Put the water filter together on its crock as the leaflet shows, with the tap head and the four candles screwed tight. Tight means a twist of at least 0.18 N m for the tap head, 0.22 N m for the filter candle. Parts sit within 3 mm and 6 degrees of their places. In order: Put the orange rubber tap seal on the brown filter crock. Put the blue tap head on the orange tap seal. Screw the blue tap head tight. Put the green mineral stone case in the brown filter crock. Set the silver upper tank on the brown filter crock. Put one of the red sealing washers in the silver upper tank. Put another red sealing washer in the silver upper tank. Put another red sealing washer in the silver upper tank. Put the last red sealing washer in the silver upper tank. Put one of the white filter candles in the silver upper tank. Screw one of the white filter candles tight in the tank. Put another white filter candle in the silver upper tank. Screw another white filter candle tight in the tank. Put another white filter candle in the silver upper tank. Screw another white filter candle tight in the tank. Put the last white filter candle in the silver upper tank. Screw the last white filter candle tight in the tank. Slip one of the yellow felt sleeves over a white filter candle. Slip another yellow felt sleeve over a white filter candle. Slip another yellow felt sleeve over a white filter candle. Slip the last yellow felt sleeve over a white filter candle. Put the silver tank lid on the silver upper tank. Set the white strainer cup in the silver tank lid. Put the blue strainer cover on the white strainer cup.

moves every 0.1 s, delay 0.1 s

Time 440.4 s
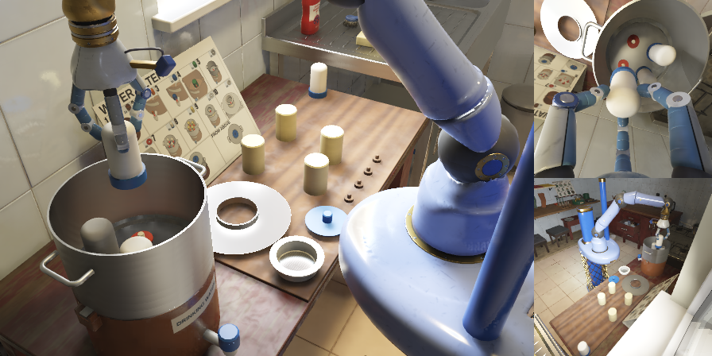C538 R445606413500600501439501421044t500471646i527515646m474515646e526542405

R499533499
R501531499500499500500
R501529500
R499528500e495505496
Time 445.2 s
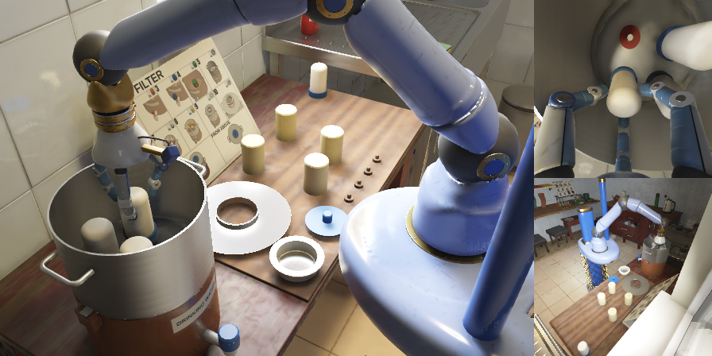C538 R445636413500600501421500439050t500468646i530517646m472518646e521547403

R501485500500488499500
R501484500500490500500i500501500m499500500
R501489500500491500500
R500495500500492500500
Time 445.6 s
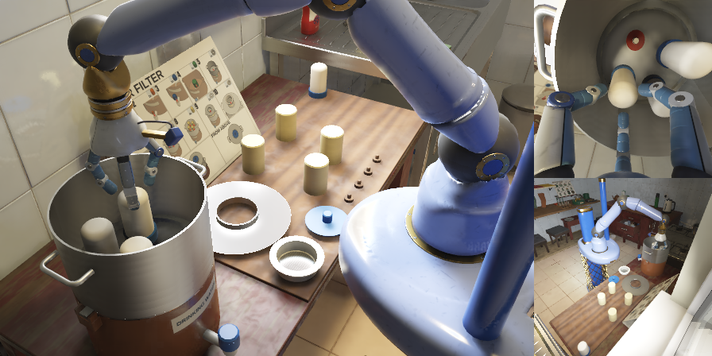C538 R445630413500600501433501426052t500466646i529517646m471518646e522545404

R499498500500495500500i501500500
hold
hold
hold
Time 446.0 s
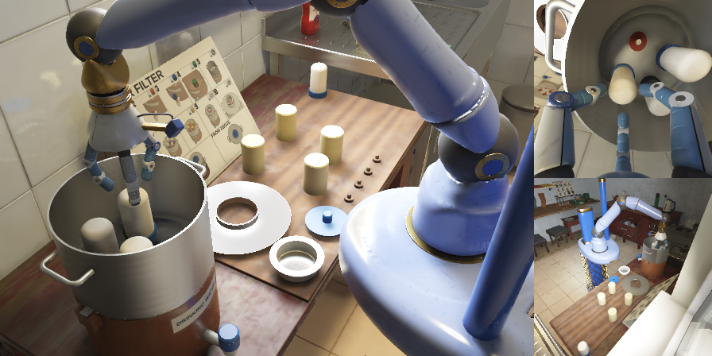C538 R445629413500600501439501420052t500466646i530517646m471518646e522545405

Rt500504500i496498500m504497500
Rt500510500i491495500m508494500
Rt500511500i490494500m509494500
Rt500511500i490494500m509494500
Rt500507500i493496500m507496500
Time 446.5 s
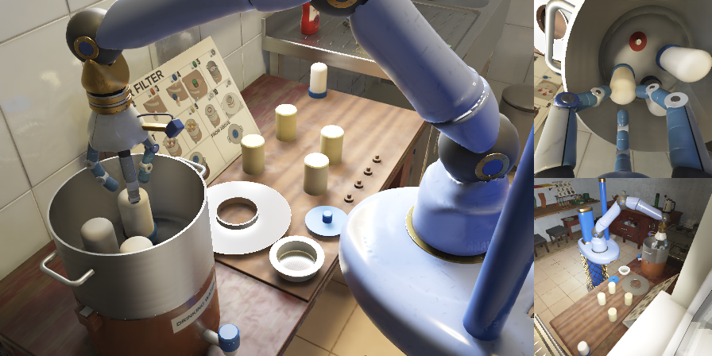C538 R445629413500600501439501421036t500474646i523513646m477513646e522545405

Rt500505498i492495497m508496497
Rt500500501i499499500m501500500
Rt500501500i499500500m501499500
Rt500508497i490494495m510494495
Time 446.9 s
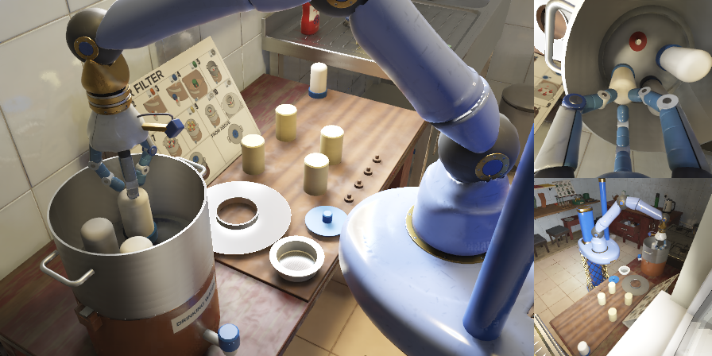C538 R445629413500600501439501421019t500482645i515508645m485509645e522545405

Rt500501500i500500501m500500501
Rt500501500i498499500m501499500
Rt500508497i490494495m510494495
Rt500499501i500500501m499501501
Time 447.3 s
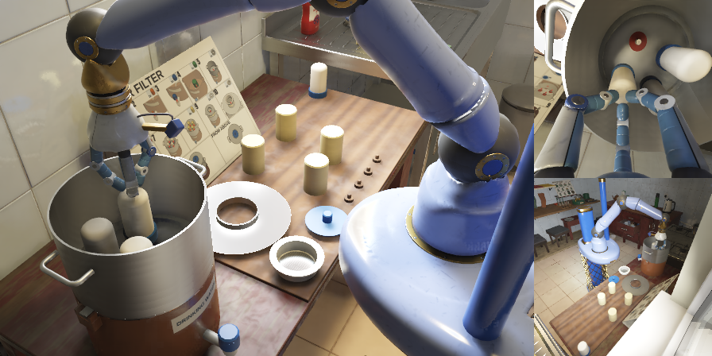C538 R445629413500600501439501421014t500484645i512507645m487507645e522545405

Rt500505498i492496496m508496497
Rt500495503i507504504m494504504
Ri506504503
R500500500500494499500
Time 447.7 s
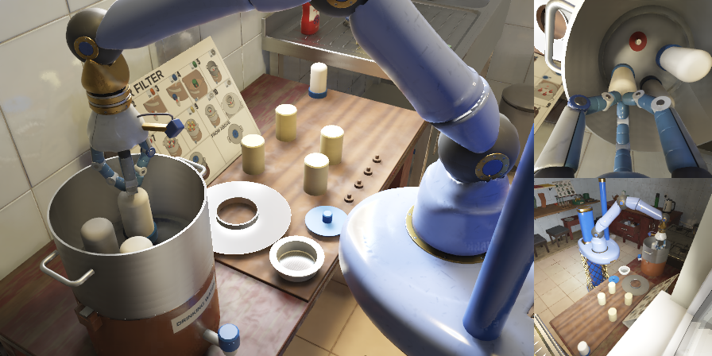C538 R445629413500600501439501421003t500488644i507504643m492505644e522545405

R500500500500484499500
R500500500499472500500e500500502
R500500500499460500500
R500500500500454500500
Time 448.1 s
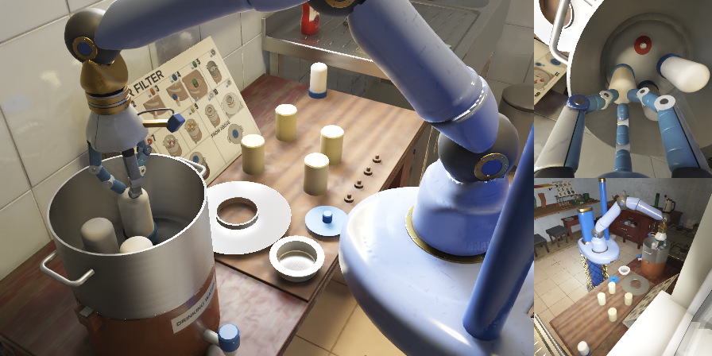C538 R445629413501600500460501408015t500484647i513508646m487508646e522545406

R500500501500452500500
R500499501500451500500
R500499500500451500500
R500500500499452500500
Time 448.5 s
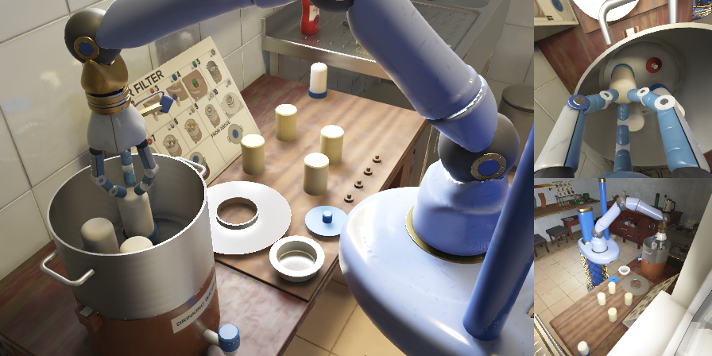C538 R444629413501600501531500405015t500484647i513508646m487508646e522545410

R500501500499451500500
R501500500500456500500
R501500500500467501500
R501500500500479501500
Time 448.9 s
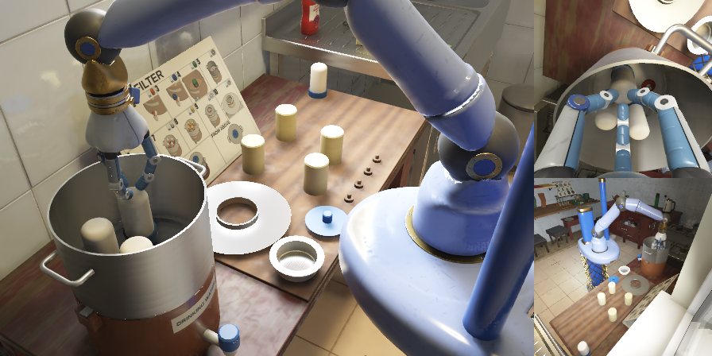C538 R444629413501600500586500449015t500484647i513508646m487508646e522545414

R500499500500491500500e500500498
R500499501
hold
hold
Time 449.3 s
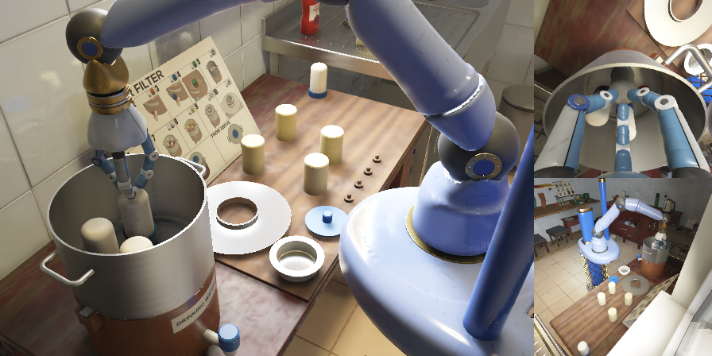C538 R444629413500600501594500466015t500484647i513508646m487508646e523545415

R501502499
R501505499
R500506500
R500506500500502500500
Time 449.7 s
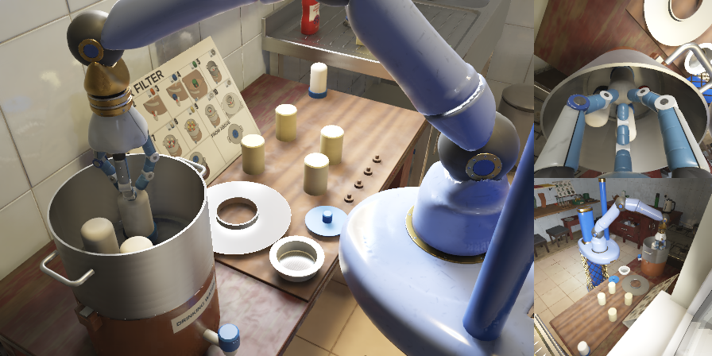C538 R444630413500600500594500465015t500484647i513508646m487508646e523545414

R499506500500511500500
R499506500500523500500m499500501
R499506500500536500500
R500505501500546499500
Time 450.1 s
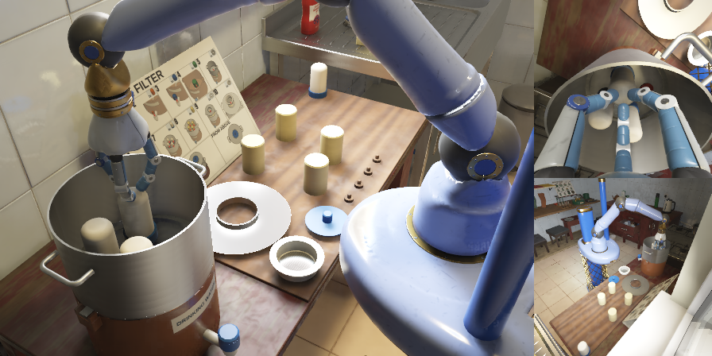C538 R444630413499600500586501450016t500484646i514508646m487508646e522545414

R499506501500552499500m498500501
R499506501500553500500
R500506501500552500500m497499502
R500506501500553499500i499501501e498501486
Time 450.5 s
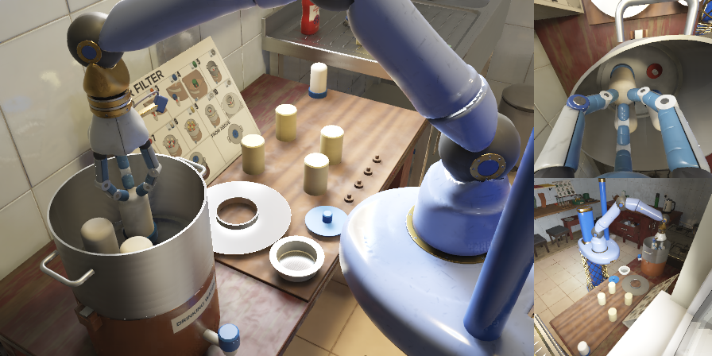C538 R444630413500600500531500405016t500484646i514508646m487509646e522545410

R500506501500553499500
R500506501501553499500
R501506501501553499500
R501506501501552499500
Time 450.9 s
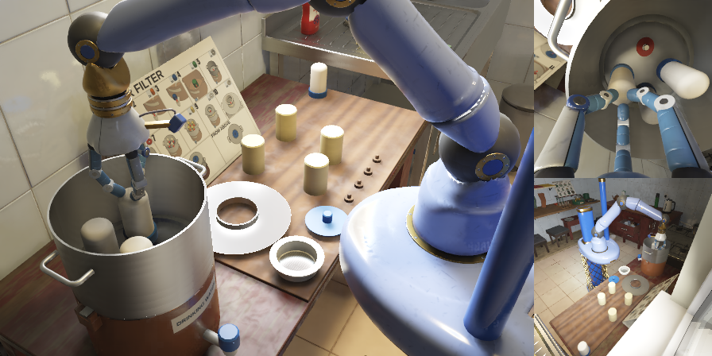C538 R445630413500600500453500412016t500484647i514507646m487509646e522545405

R500506501500553499500i500502501
R500506501500553499500m497498502
R501506501500553499500e497505487
R501506500500553499500e497505486
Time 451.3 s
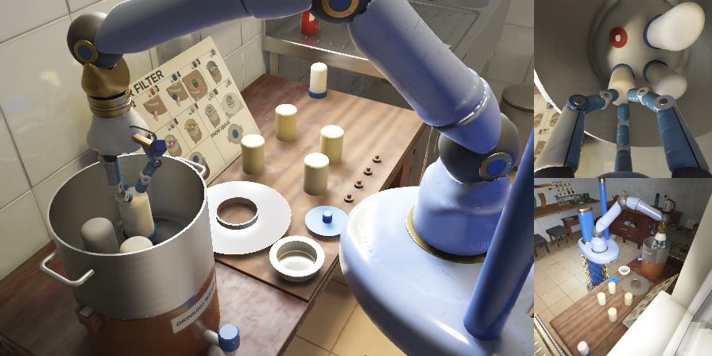C538 R444630412500600500404500471016t500484647i514507647m487509646e521546401

R501506500500553499500e497505487
R501506500500552499500i501502500
R502506500500553499500
R502506500500553499500m496497501
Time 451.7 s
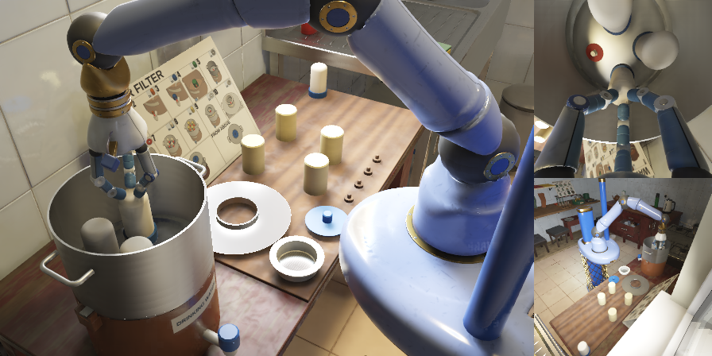C538 R444630412500600500412500547016t500484647i514508647m487509647e521547395

R501506499499553499500
R501505499499553500500
R501505499500553500500m495497502e497507486
R501505499500553500500e496508485
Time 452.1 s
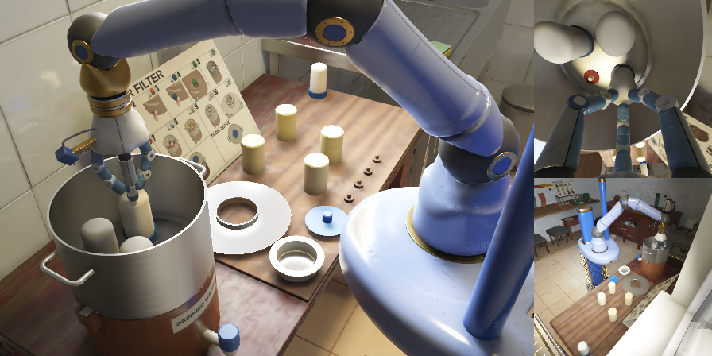C538 R444630412500600500471500596016t500484647i514509646m487508646e520549391

R501505498500552500500e496508487
R501504499499552500500e496508488
R500504499499553500500i499500501
R499504499500551500500m495499502
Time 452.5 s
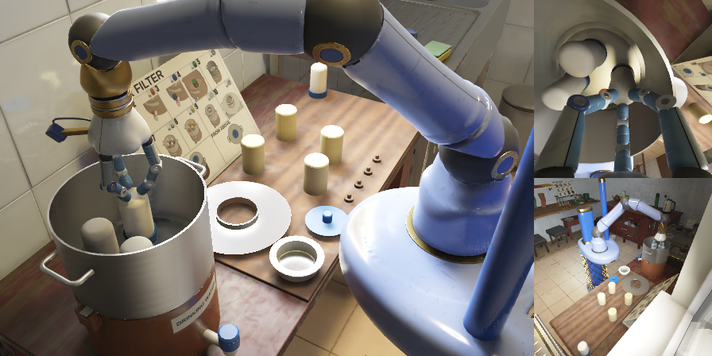C538 R444630413500600500548500588016t500484647i515509647m486507647e519552385

R499504499500541500500
R500504499500530500500m496500501
R500505499500517500500
hold
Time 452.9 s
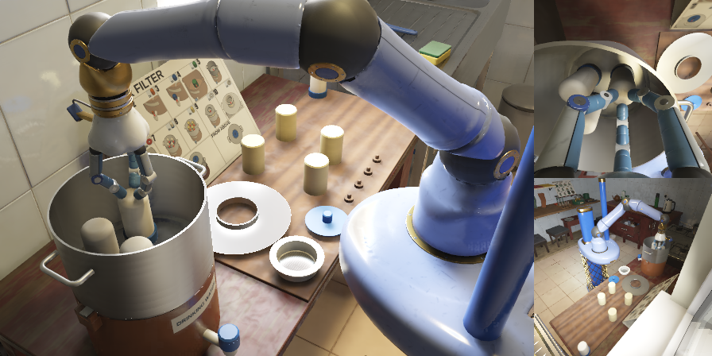C538 R444630413500600500590500544016t500484647i514508647m485507647e518554382

hold
R499502499m497501502
R499500499m498501502
R500498499m499501501
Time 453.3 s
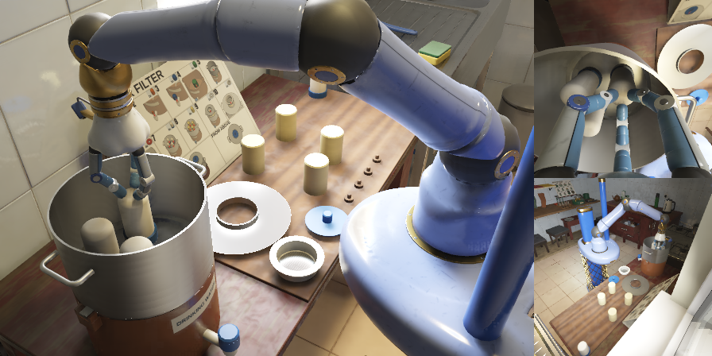C538 R444630413500600500592500539017t500484647i514508647m484507647e518555382

R500496499500499500500i500499499
R500497500500489500500m502500499
R500499501499477500500m503500498
R500500501499464500500
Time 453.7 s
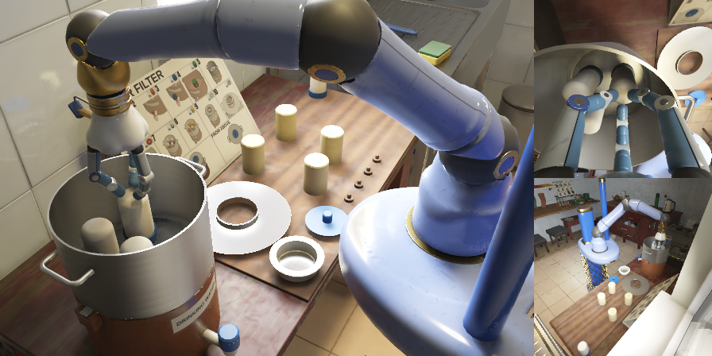C538 R444629412500600500589500545017t500484647i513508647m483508648e519554382

R500500500500454500500
R501499500500449500500e502494508
R501499500500448500500
R500500500500448500500
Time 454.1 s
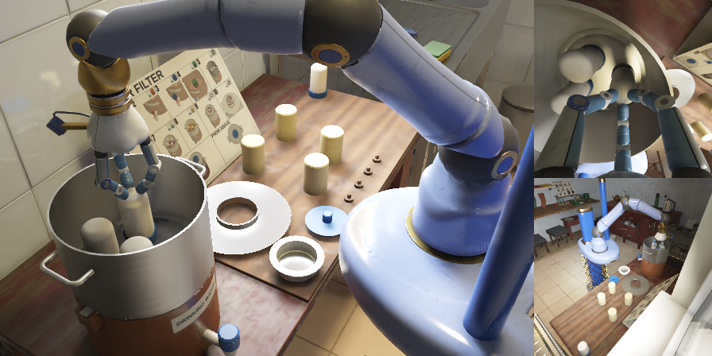C538 R444629412500600500544500590016t500484647i514508646m486508646e520551386

R500500501500448500500
R500500501500449500500
R501500500500448500500
R500500500500448500500
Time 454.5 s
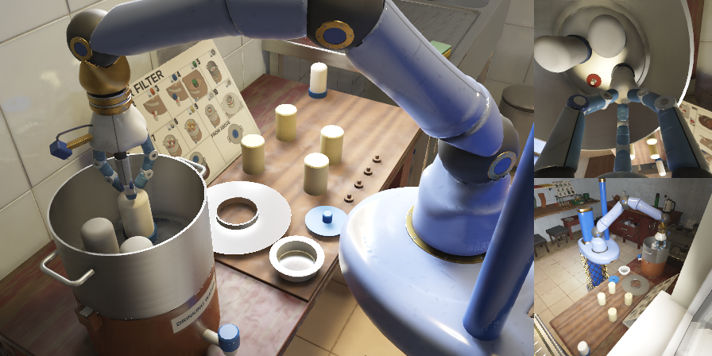C538 R444629412500600500467500594016t500484647i514508646m486508646e521549391

R500499500499449499500e500498509
R500500500499448499500
R500501500500448500500
R501500501500448500500
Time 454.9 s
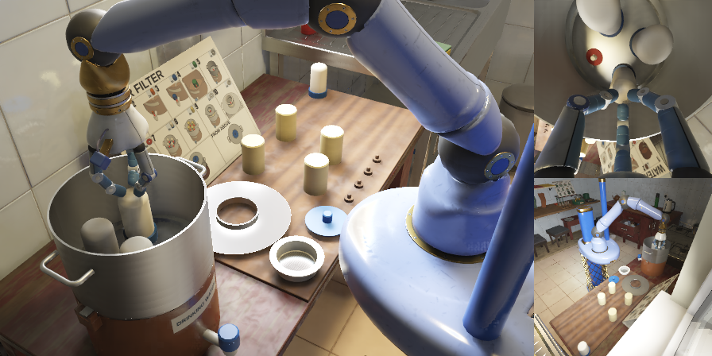C538 R445629412501600500410501543016t500484647i514508646m486508646e521547396

R501499500500448500500
R500500500500449500500
R500500500500448500500
R500499500499448500500e500500508
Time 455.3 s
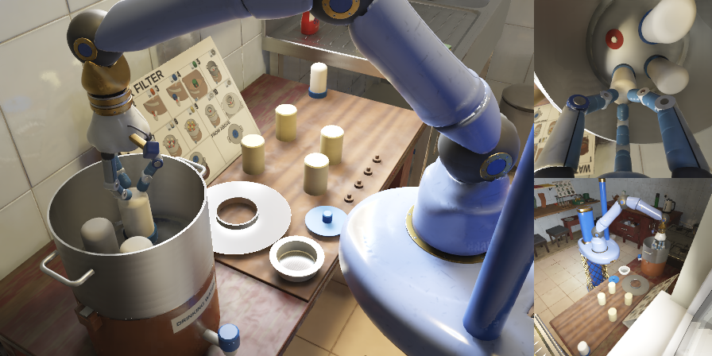C538 R445630412500600501406501466016t500484647i514508646m486508646e522545401

R500499500499449500500
R500500500500448500500
R500500501500448500500
R500500500500448500500
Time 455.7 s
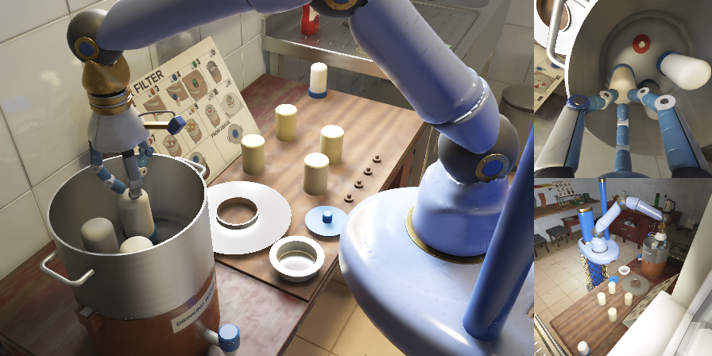C538 R445629413500600500458500409016t500484647i514508646m486508646e522545405

R500500500500449500500
R501500500500448500500
R500500500500448500500
R500500500500448500500e500500507
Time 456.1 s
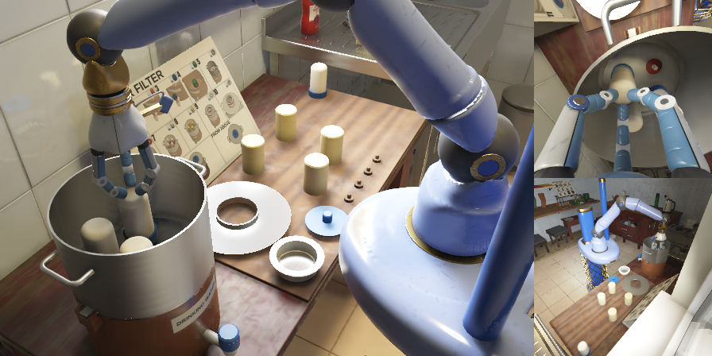C538 R445629413500600500535500406016t500484647i514508646m486508646e522545410

R500500501500450500500e500500506
R500500501500459500500
R500500500500471500500
R500500499500485500500
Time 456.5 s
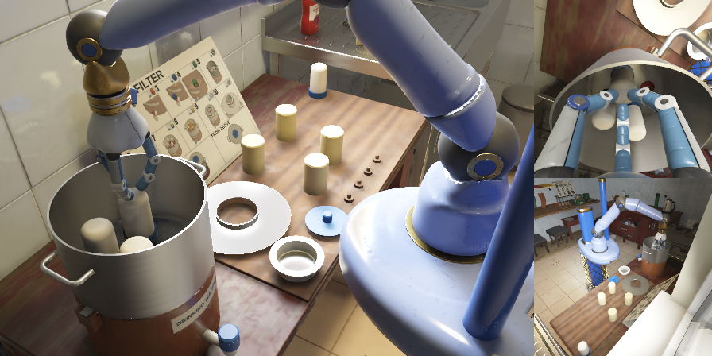C538 R444630414500600500588500453016t500484647i514508646m486508646e522545413

R500499500500495500500
hold
hold
R500503500
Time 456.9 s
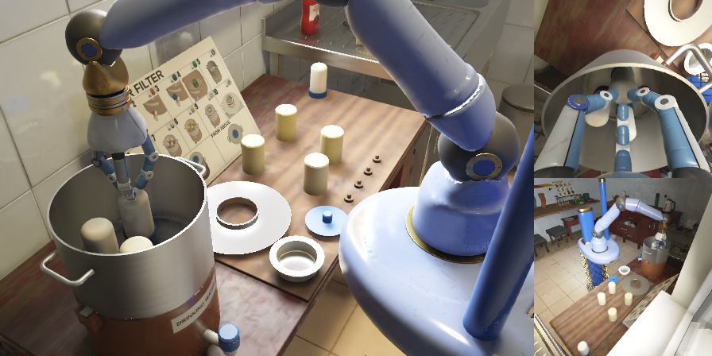C538 R444629413500600500594500466016t500484647i514508646m486508646e522545414

R500505500
R501506500
R501506501500502500500
R500506501500511500500m500501501
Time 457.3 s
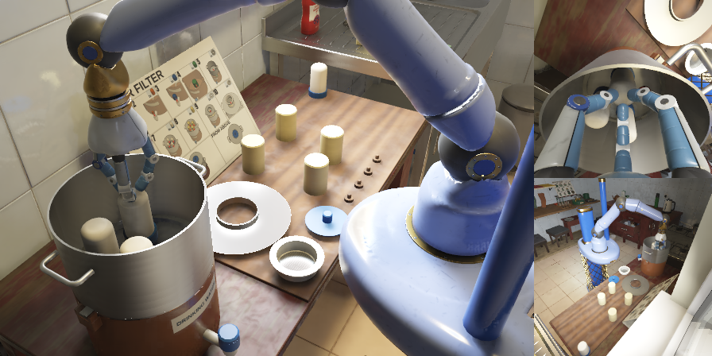C538 R444631413500600500594500466016t500484647i514507646m486507646e522546414

R500505501500523500500i500501501
R500505500500537500500
R500505500500547500500i500503501
R500505501500551499500
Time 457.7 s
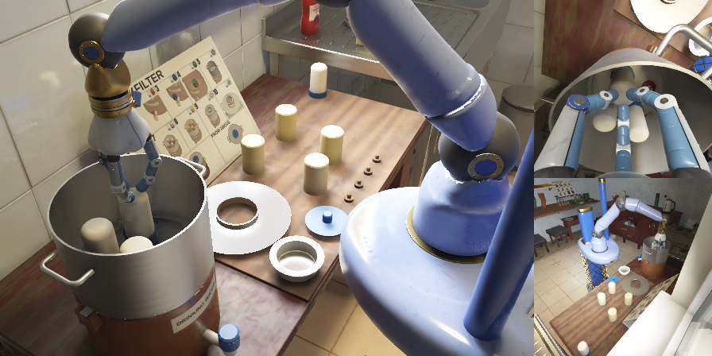C538 R444631413500600500578500437016t500484647i514506646m487509646e522545413

R500505501500552499500m499499502
R500505501501553499500i500503501e498501486
R500505501501553499500i499503501m499498502e498502485
R500506501501554499500i500501501
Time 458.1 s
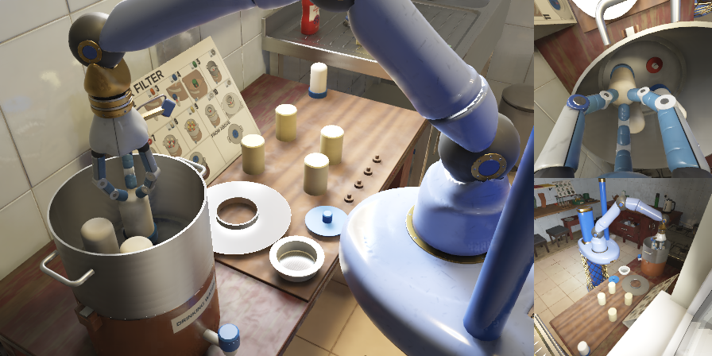C538 R445631413500600500512500401016t500484647i514508647m487510646e522545408

R501506502501553499500i500499500m497497502
R501506502500553499500
R501506501500553499500i500498499
R501506501500553499500m496496501
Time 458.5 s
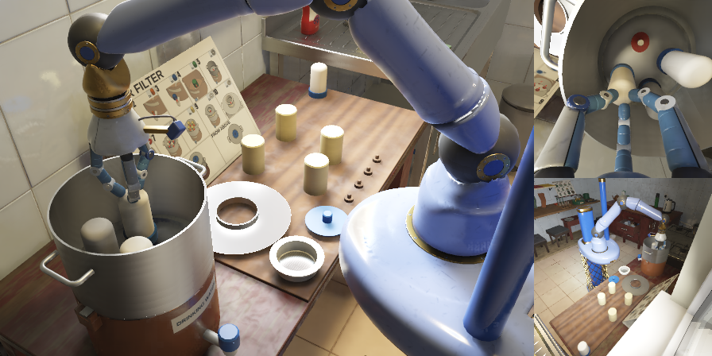C538 R445631413499600500438500422016t500484647i514509647m488510647e522545404

R502506501500552499500
R502505500500553499500e496505486
R502505500500554498500i499499500m495496502e496506485
R502505500500553499500e496505487
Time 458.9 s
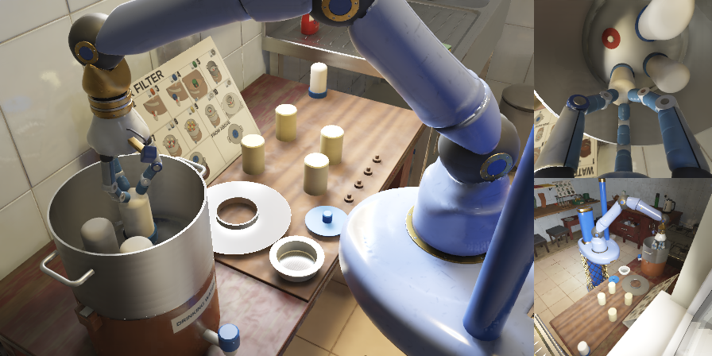C538 R444631412499600500401499490016t500484647i514508646m488509646e522546399

R502505500500553499500e497504488
R502505500499552499500m494496502e497505489
R502505500499552499500
R501505499500553499500
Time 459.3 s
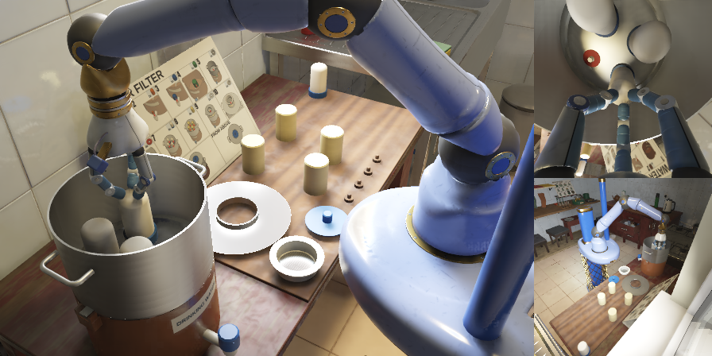C538 R444631412500600500423500564015t500484647i514508647m488508647e521548394

R501505498500553499500
R501505498500552500500
R501505498500553500500
R501505498499553500500m495498501e496508486
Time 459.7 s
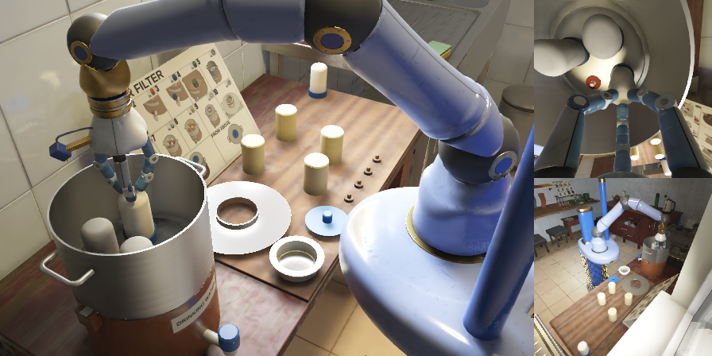C538 R444631413500600500491500600016t500484647i514508647m486507647e520550389

R500505498499553500500
R499505498500553500500
R499504498500551500500m495498501
R499504499500542500500
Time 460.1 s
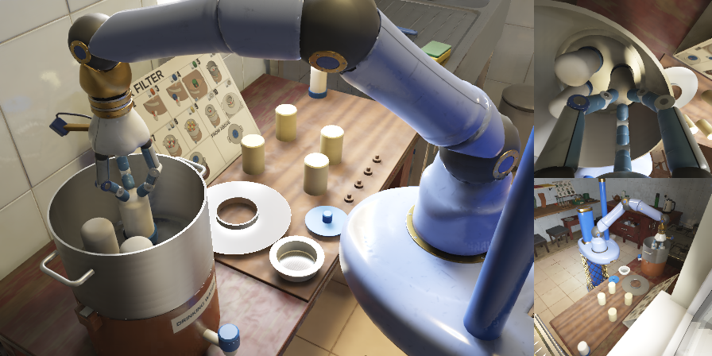C538 R444631413500600500565500576016t500484647i514508646m485507647e518553384

R500504499500530500500m496498501
R500504499500516500500m497498501
hold
R499504499m498499501
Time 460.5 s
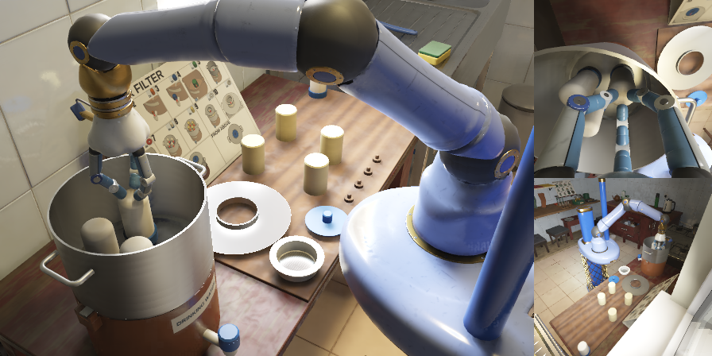C538 R444631413500600500592500540016t500484647i513507646m484507647e518555382

Ri501501501
hold
R499502499m499499501
R499500499
R499498499
